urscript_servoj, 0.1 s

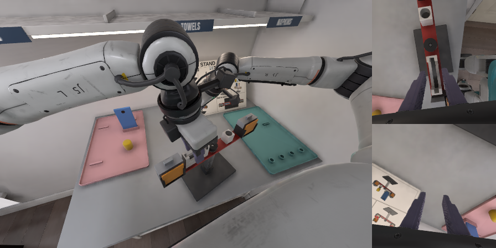R joints 101 62 -101 111 -97 65 -150, 523 -249 991, 38 17 -91, -38 92 1, 38. L joints 97 -3 -77 101 -86 90 -158, 305 -135 1062, 3 -20 -98, -99 -13 0, 36. Torso joints 390. Base. Head -25 45. Camera 144 -34 1362, 64 -30 -71, -42 -91 0
servoj([1.7631, 1.0778, -1.7671, 1.9448, -1.6987, 1.1271, -2.6261]) # right
rq_move(179) # right
servoj([1.6920, -0.0492, -1.3512, 1.7599, -1.4927, 1.5660, -2.7492]) # left
rq_move(183) # left
set_torso([0.390])
set_base([0.000, 0.000, 0.0000])
set_head([-0.4347, 0.7861])

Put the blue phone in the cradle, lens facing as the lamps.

servoj([1.7319, -0.0409, -1.3041, 1.7347, -1.4444, 1.6067, -2.7689]) # left
set_base([0.000, 0.000, 0.0003])
